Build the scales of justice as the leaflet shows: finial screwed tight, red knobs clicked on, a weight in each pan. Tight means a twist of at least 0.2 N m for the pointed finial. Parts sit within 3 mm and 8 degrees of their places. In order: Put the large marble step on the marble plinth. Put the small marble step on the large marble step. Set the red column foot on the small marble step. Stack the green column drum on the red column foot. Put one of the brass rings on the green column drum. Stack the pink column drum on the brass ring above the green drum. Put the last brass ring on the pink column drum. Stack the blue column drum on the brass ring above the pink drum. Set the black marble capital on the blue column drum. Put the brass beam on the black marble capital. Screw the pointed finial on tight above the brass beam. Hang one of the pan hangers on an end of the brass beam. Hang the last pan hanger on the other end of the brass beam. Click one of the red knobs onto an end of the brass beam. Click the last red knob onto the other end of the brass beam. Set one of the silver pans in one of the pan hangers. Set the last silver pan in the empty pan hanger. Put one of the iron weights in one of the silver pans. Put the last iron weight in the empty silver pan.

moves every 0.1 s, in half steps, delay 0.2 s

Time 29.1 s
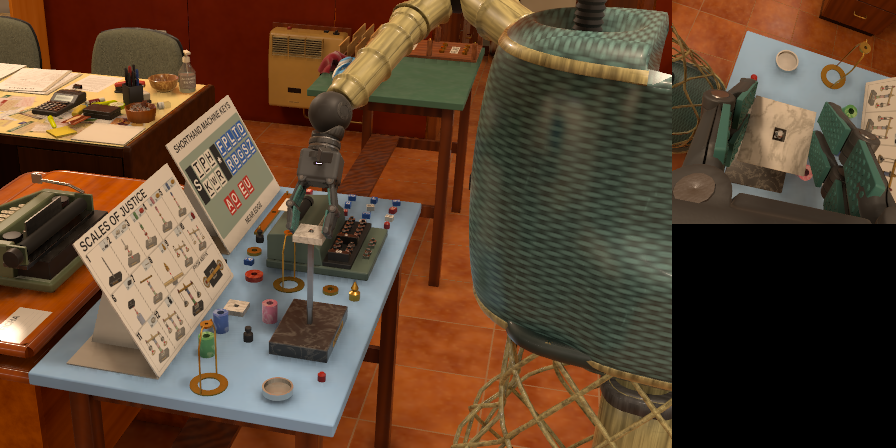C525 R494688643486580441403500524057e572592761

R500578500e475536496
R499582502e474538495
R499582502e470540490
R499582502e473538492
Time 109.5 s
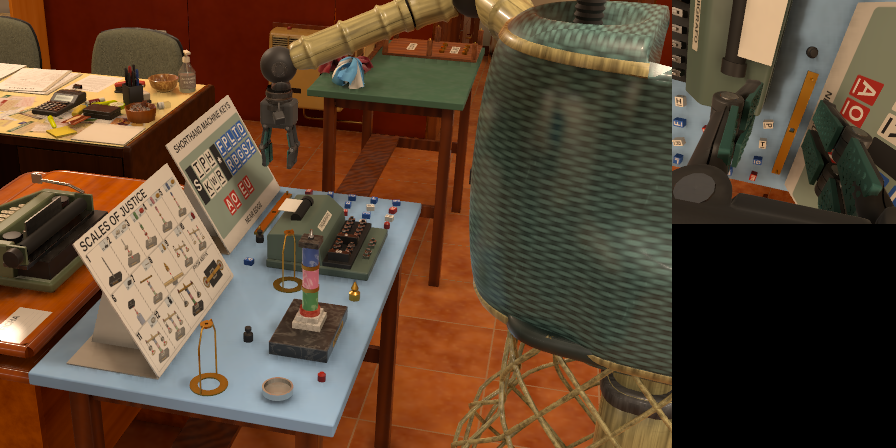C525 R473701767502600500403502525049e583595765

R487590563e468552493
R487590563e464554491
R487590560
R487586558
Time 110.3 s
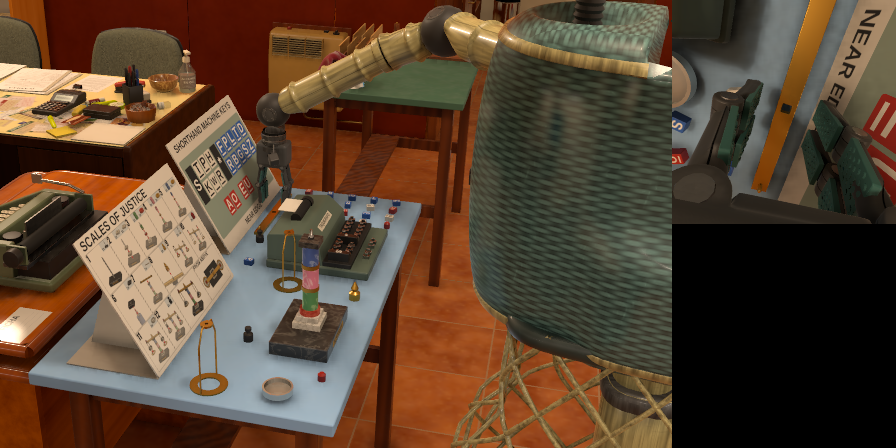C525 R469736793502600500403502525049e568617761

hold
hold
R498508496500502500481
R498516496
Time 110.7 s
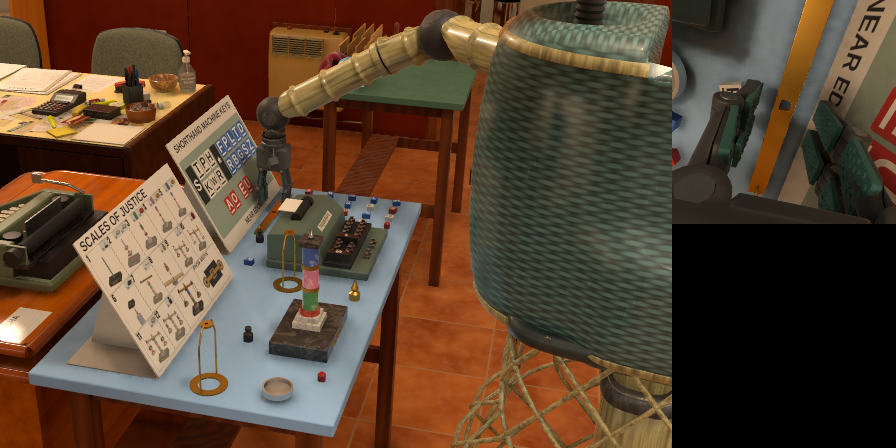C525 R469738794502600501403502525049e566620760

R499518494
R501516496
R500514497
R500516497e501518498
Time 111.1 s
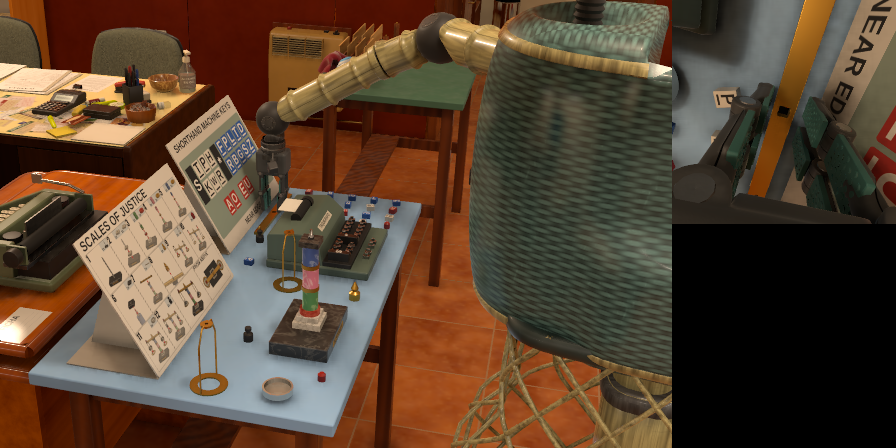C525 R469741794502600500403502526030e565621760

R498516499e500516497
R502516501
R500508500
hold
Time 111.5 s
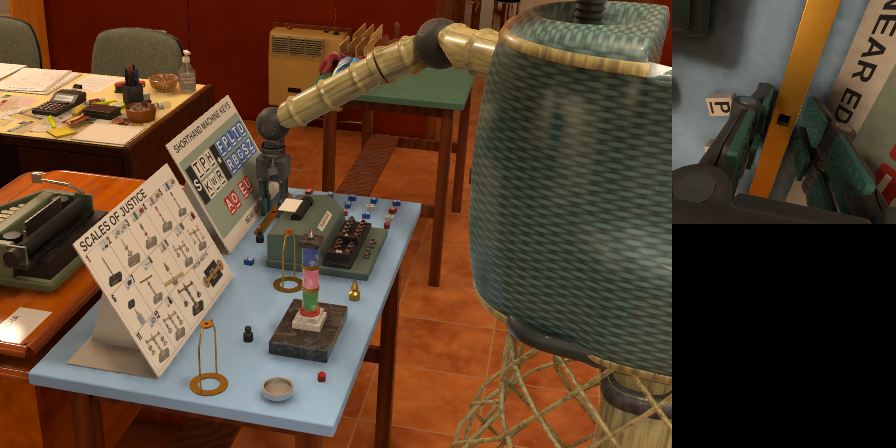C525 R469745794502600500403502526030e564624759

hold
R500500497500500500485
hold
hold
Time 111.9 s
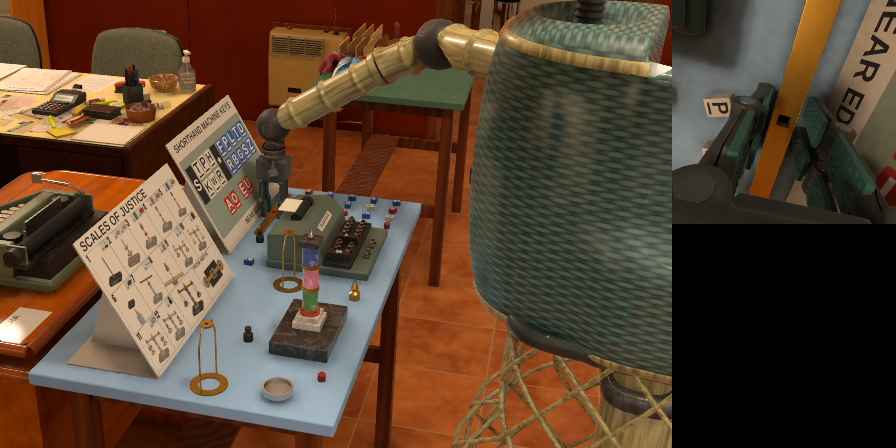C525 R469745794502600500403501526029e564625759

R501500498
R501484496
R500458490
R499430472
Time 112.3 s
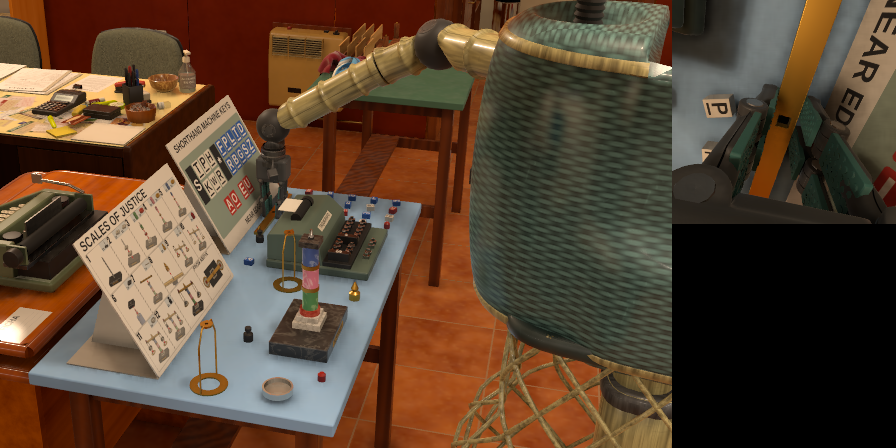C525 R469745794502600500403501526022e564625759

R501416443
R503416422e535444516
R505420414e535454514
R505424411
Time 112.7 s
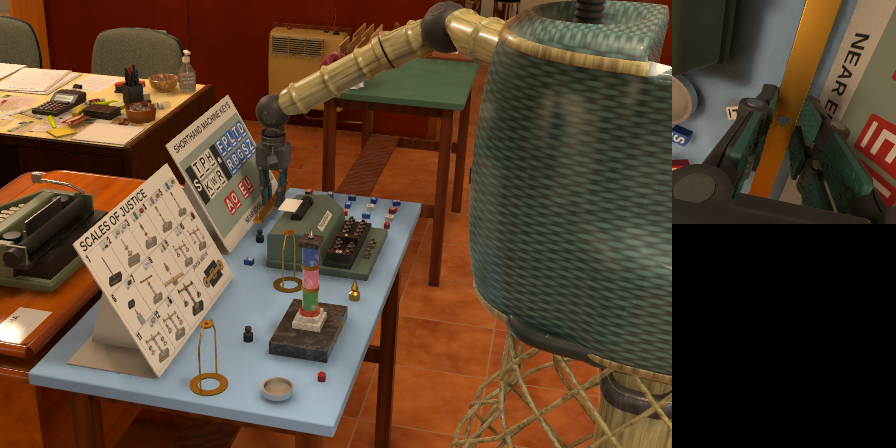C525 R469730783501600501404501526022e570612762

R503426412
R503424410
R503424410e516458502
R505424411e516464502
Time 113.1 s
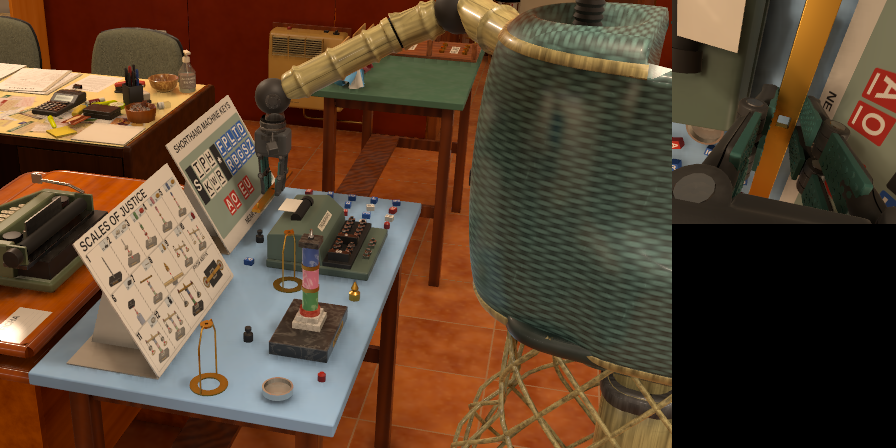C525 R470715765501600501404501526022e575602764

R505426411
R505428411
R503426410
R503426410e498466493
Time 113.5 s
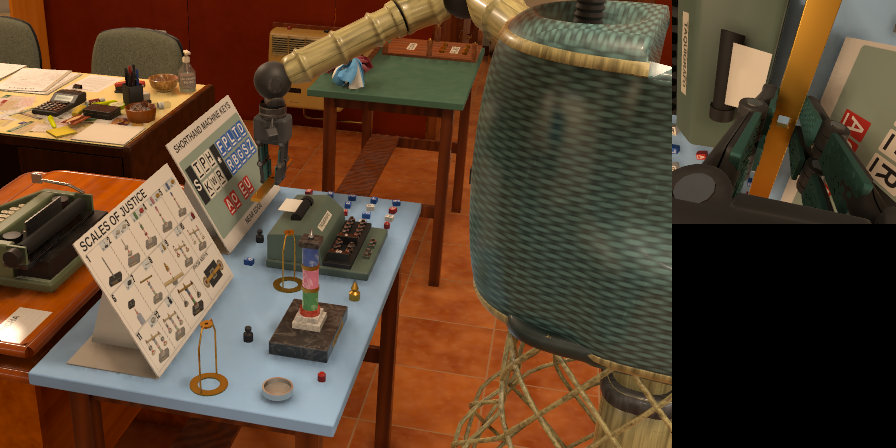C525 R470702749501600501404501526022e578596764

R506426409e498468493
R507432408e492470491
R509438404500498500500
R514450398
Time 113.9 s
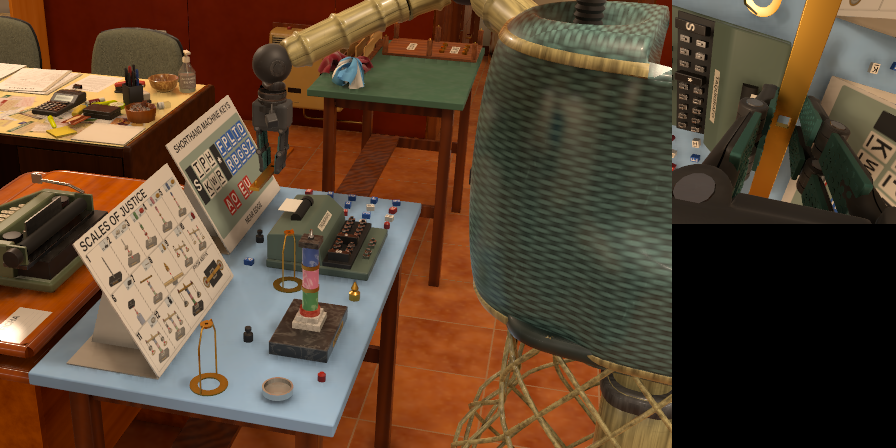C525 R471687730501600501404501526022e578588762

R521462393e478476486
R527478390
R532492391
R532500391e468484483
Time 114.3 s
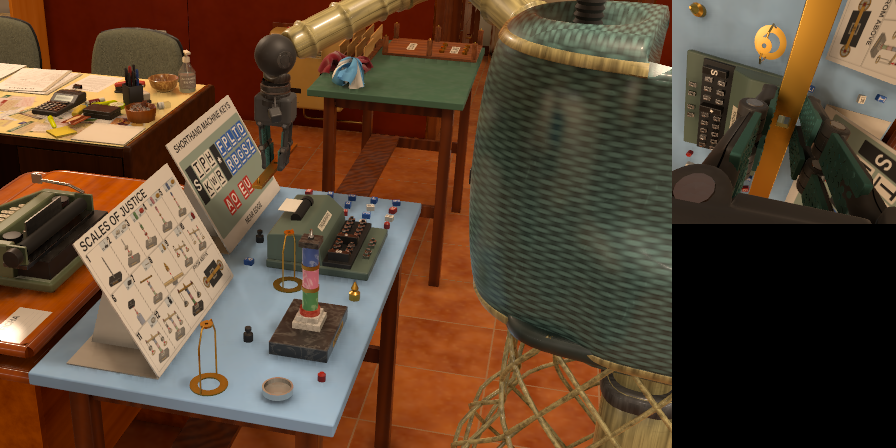C525 R475678705501600502403500526022e573580759

R533504392e462492481
R535504391e457494480
R535504391
R533504392
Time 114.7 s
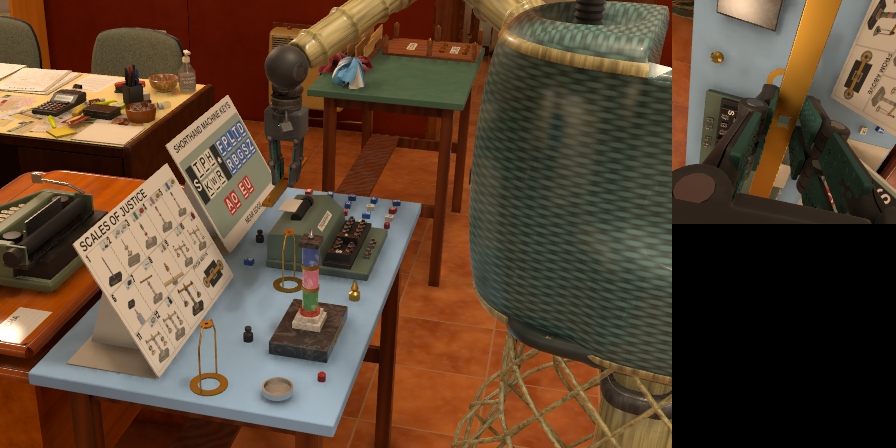C525 R481678686501600502403500526022e568578756

R533504392e444488468
R535504394e441496465
R534504395
R530502407
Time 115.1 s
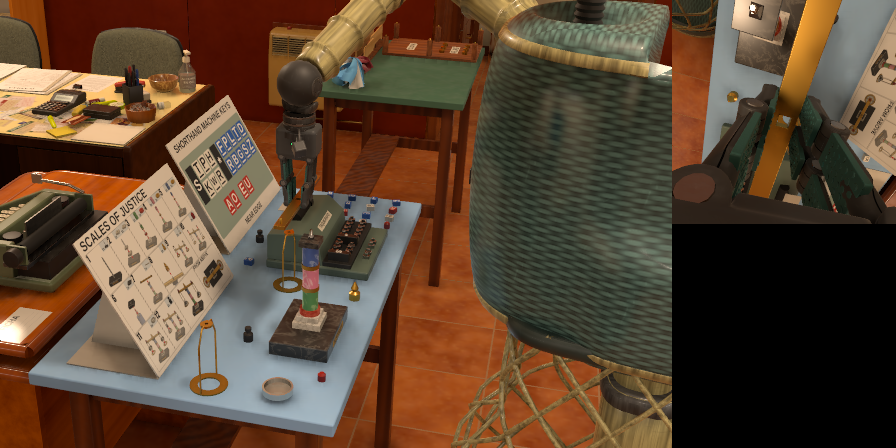C525 R488680663500600502403500526022e556575750

R523502427498498499500
R514500455
R506498482
hold
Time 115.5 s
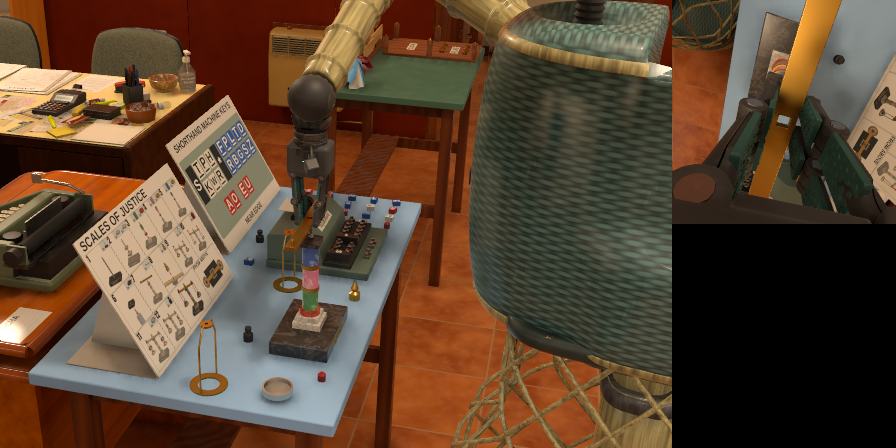C525 R493681645501600502403500525022e543573741

hold
hold
R498508499e498514503
R500520500
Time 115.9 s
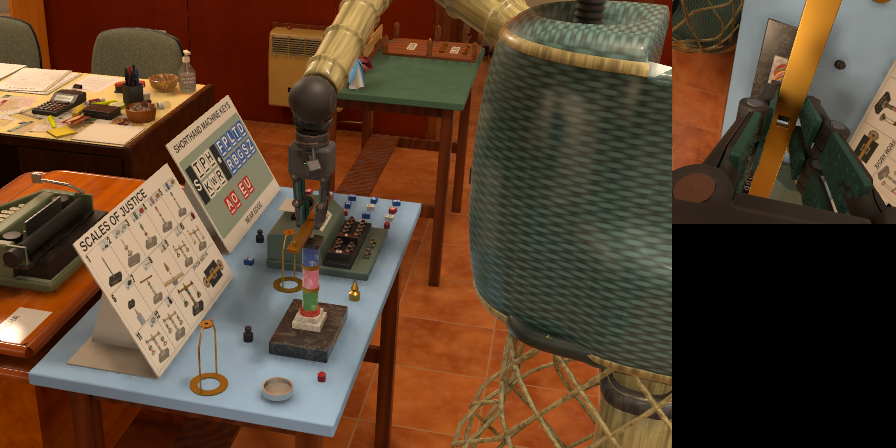C525 R494681644501600501403500525022e542572740

R502526501498500499500
R500524500
R498522499
R501520498
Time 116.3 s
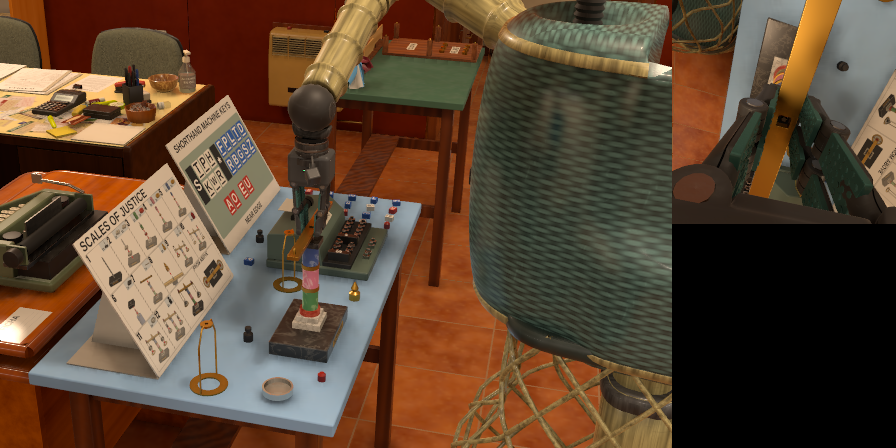C525 R494686644501600501403501525022e541576740

R501512498
hold
hold
R500502500501500498516
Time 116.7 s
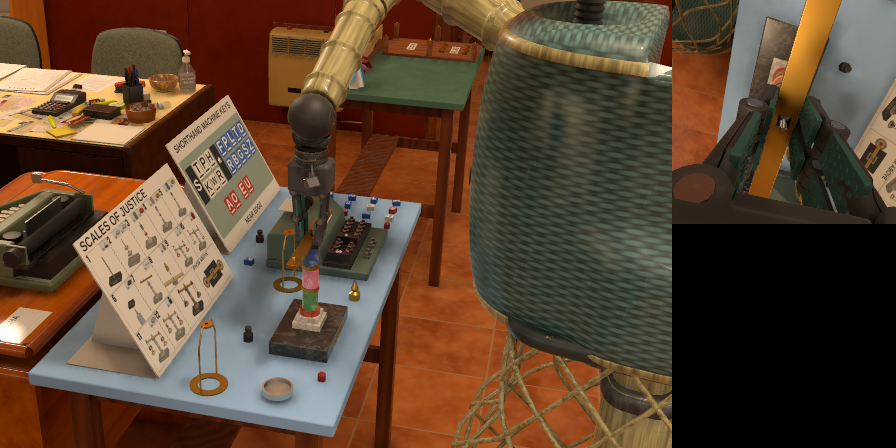C525 R494689644501600501403501525022e539578740

hold
hold
hold
R500496500
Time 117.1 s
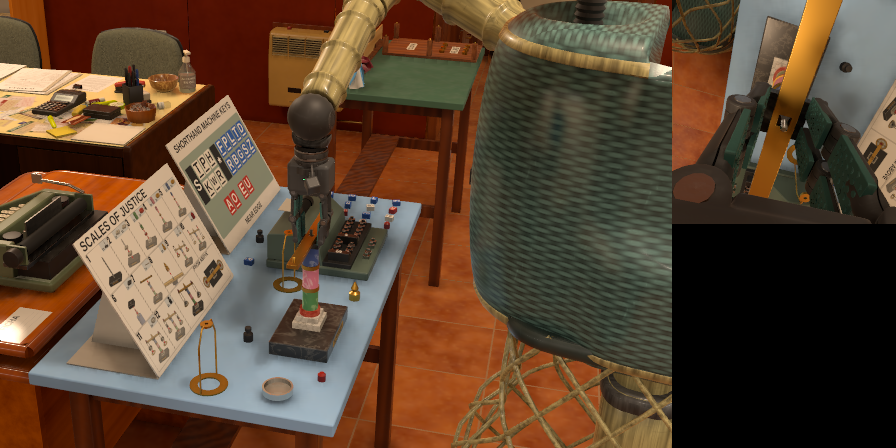C525 R494689644502600501403501525038e539577740

R505474504500500500500e516492509
R516452512499500502500e535480516
R542450534e565474537
R566462555e588482549
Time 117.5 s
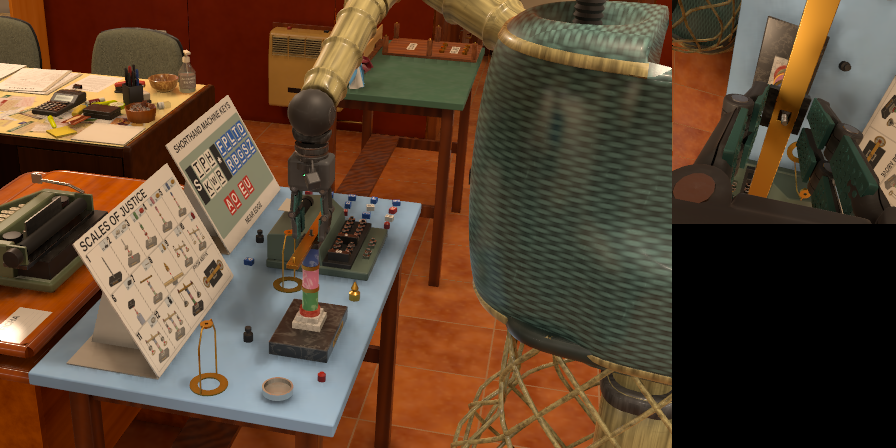C525 R495684645501600501403501525038e543575742

R578482569e604496558
R580502570e603512555
R571530561e589530552
R560558550e563542540
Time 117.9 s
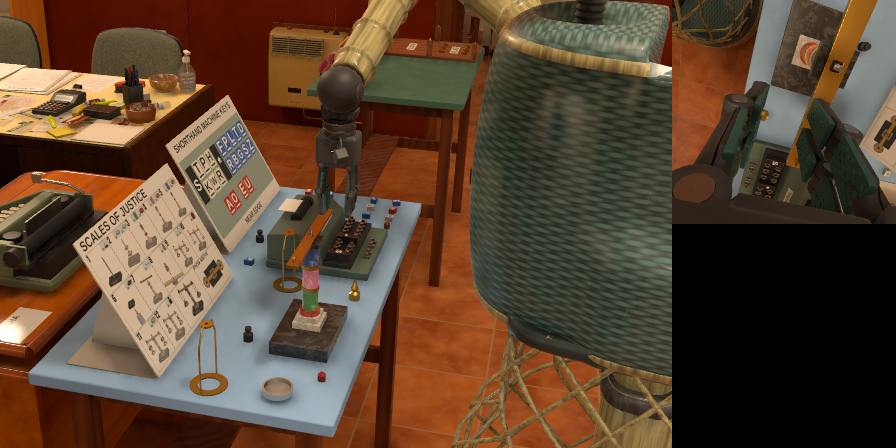C525 R508679656500600500403500525038e558573750

R544584538503500500500e528552523
R528600526e502558517
R521608518e487566508
R516608515e484568505
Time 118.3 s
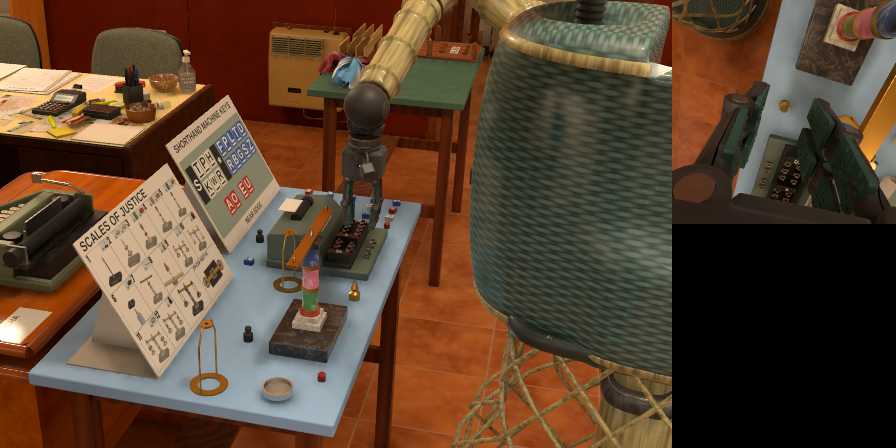C525 R520693666500600501403500525038e573581759

R511608518e486568505
R504604528e492562504
R490590543e504544508
R481572556e517532510
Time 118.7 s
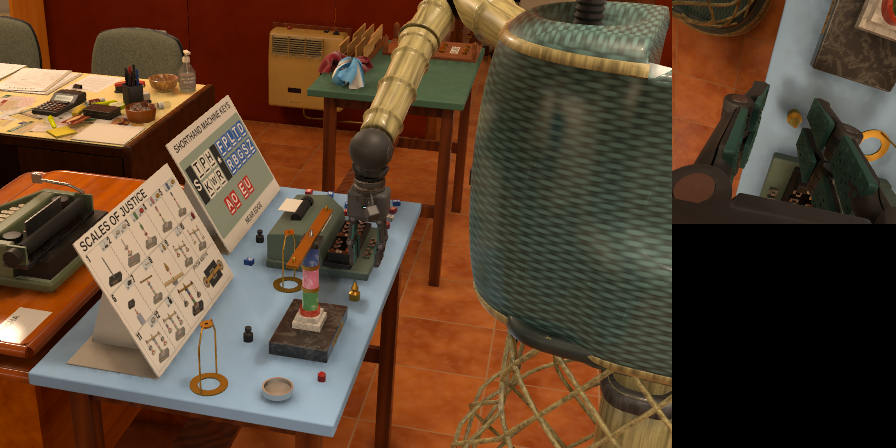C525 R523717671501600501403501525038e570596761

R478550556e520522507
R478530546e517508508
R486512525e509500504
Re503498502
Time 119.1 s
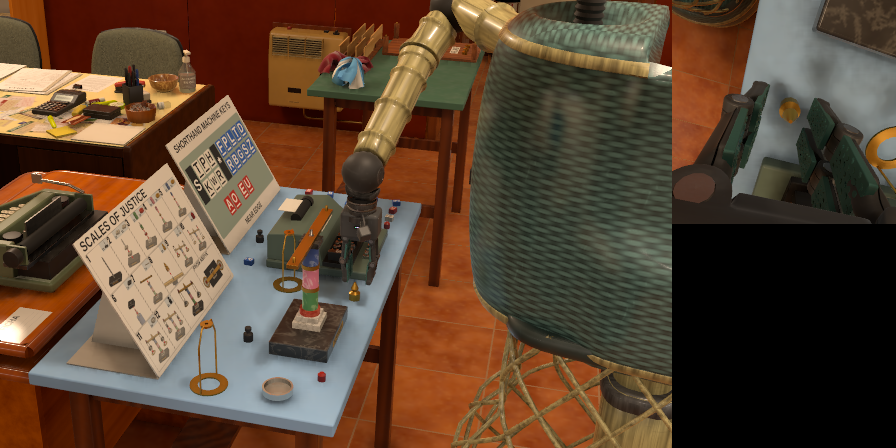C525 R520731682501600501403501525038e572604763

hold
hold
R498528499500498500500
R498554499e478532493
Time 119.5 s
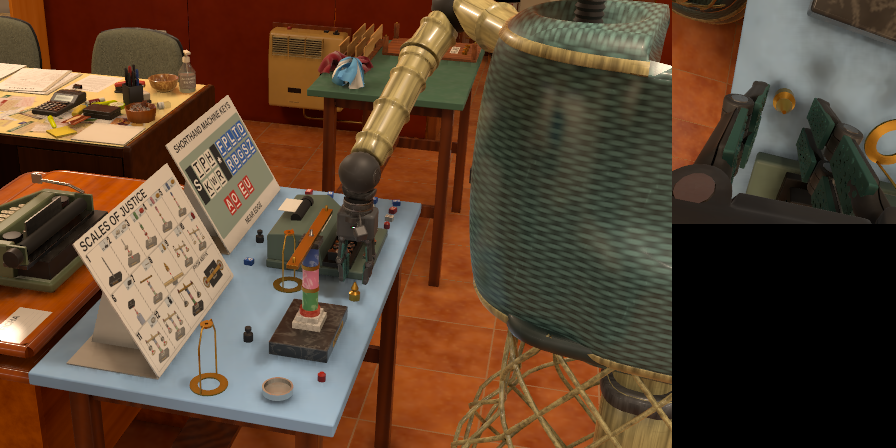C525 R519732684501600501403500525038e573604763

R498560499e476542495
R500546497e482532497
R500526500e492518497
hold
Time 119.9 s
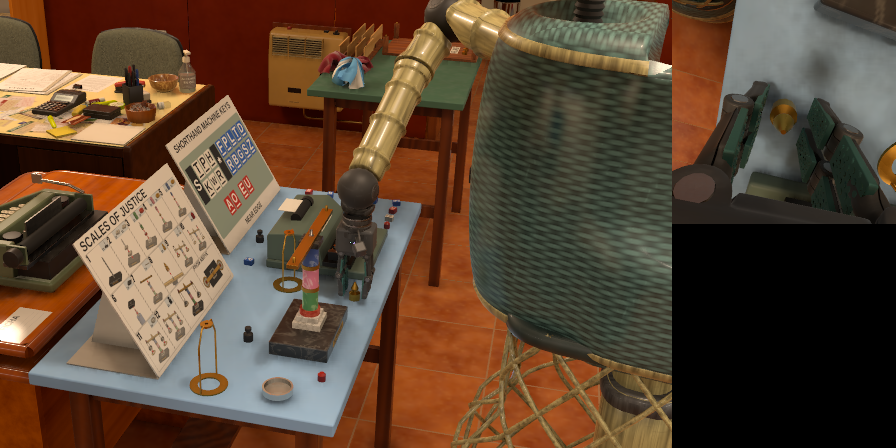C525 R518742684501600501403501524038e569609762

hold
hold
R501500498500500500473
hold
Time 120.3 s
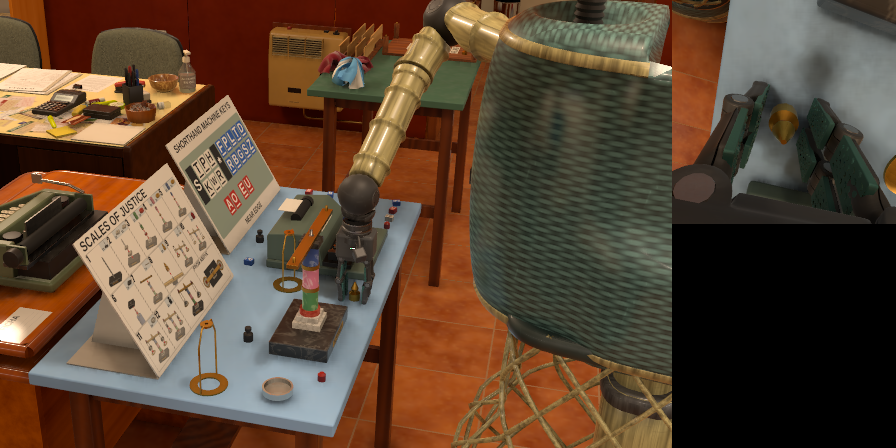C525 R518745684501600501403500524038e568611761

hold
hold
R498494499
R498472496
R498448489
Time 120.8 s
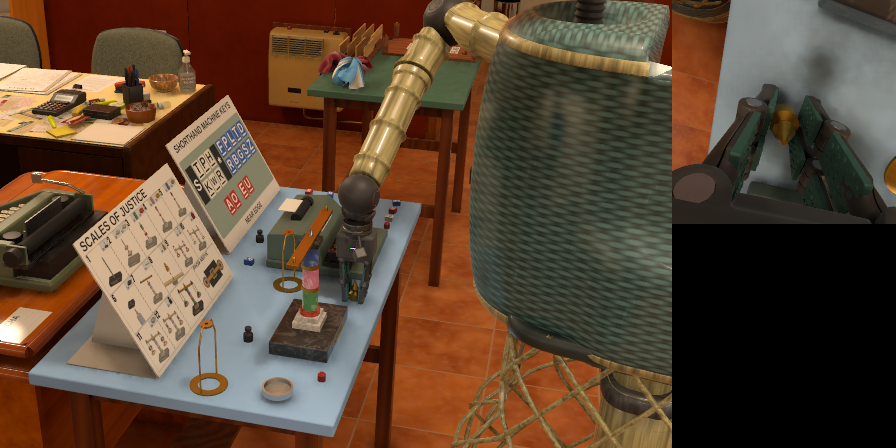C525 R519745684501600501403500524022e568611762

R500426470e503462500
R500418450500502500500e490466493
R500416440e480462490
R500418437501502498500e469460484
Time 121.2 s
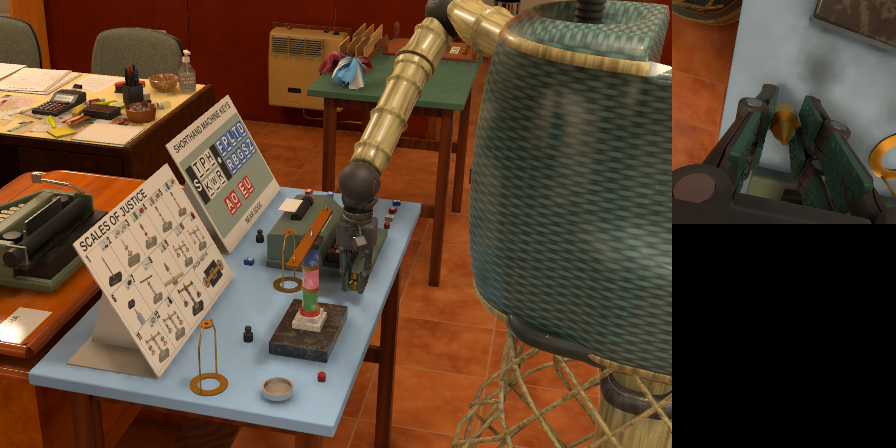C525 R518735681500600501403500524022e569606762

R500420437e464460481
R499420434500502500500e462460477
R499418434500504500500e462456477
R502420434e459452471
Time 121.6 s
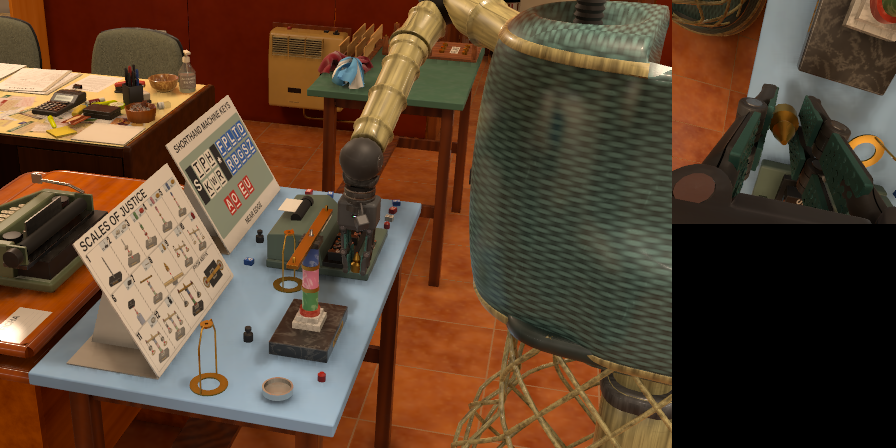C525 R518717668500600502403500525022e564598759

R499420434498502499500e462452471
R498422436e463452470
R490422437498502499500e461450466
R477426440e459450461
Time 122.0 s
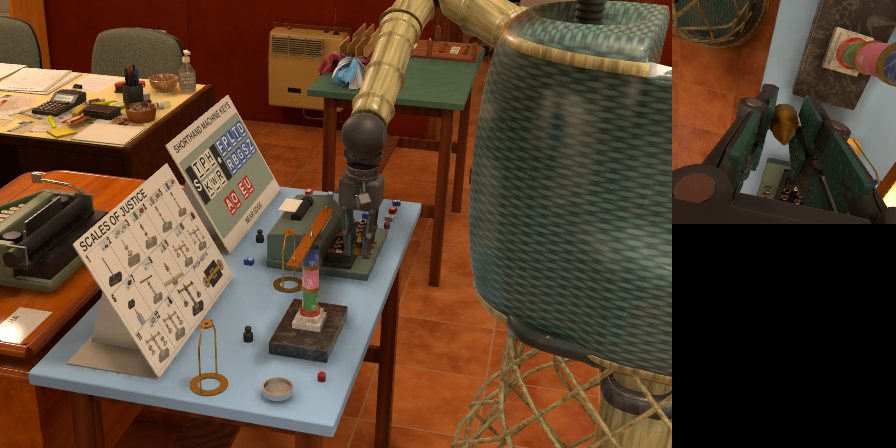C525 R518699654500600502404499528022e555587753

R458440453500502500500e460460463
R438456469e465474466
R421476485500502500500e469488474
R414492498e473500480
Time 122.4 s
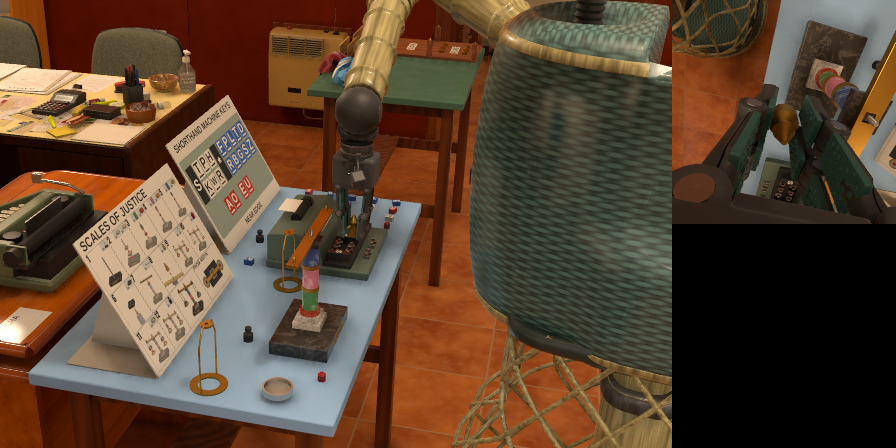C525 R513684642500600502404499529022e547577745

R425498503499502502500e479506484
R446500502
R472500501
R493500500500500500500
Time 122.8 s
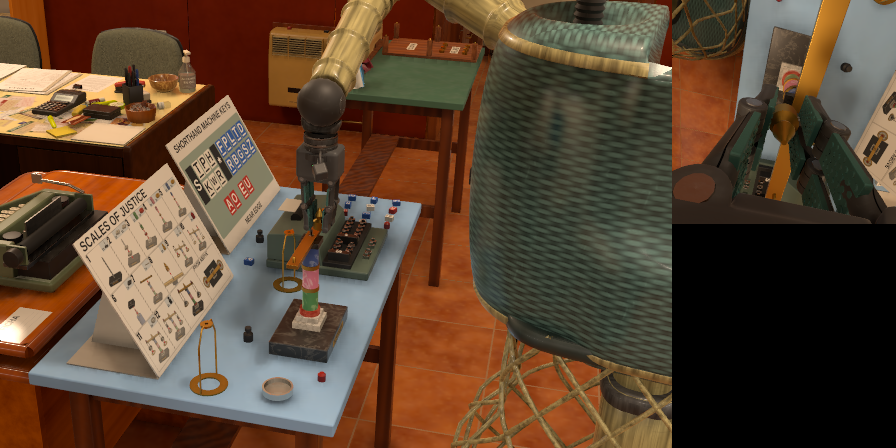C525 R496681641501600502405500530022e541576740

hold
hold
hold
hold
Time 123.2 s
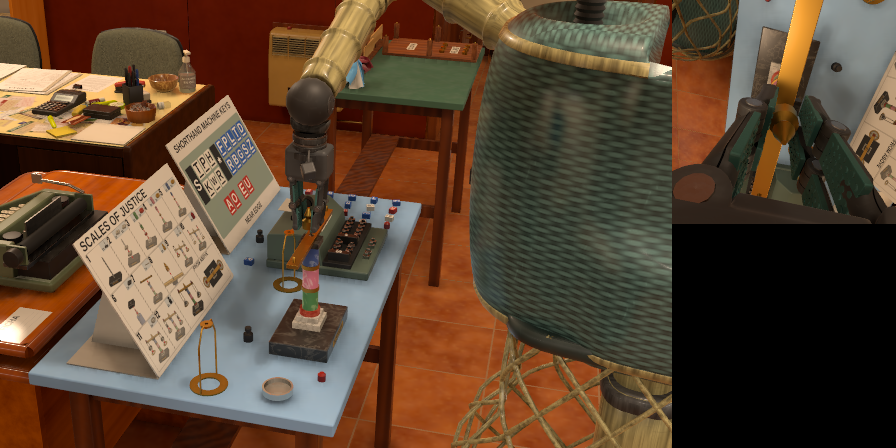C525 R492681641500600501405500530022e539576740

R502500501
R502500504
R502502507
R504502508
R504502508499500502500
R503500510
